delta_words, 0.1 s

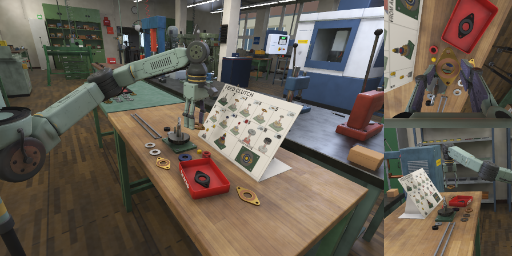R 23 270 690, 1 100 -1, -69 0 -72, 55. Base. Camera 1304, 1 39 92, 100 -4 0

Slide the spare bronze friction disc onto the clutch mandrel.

R left 24 up 9 away 51 tipaway 1 cw 5 close 6 B500500500
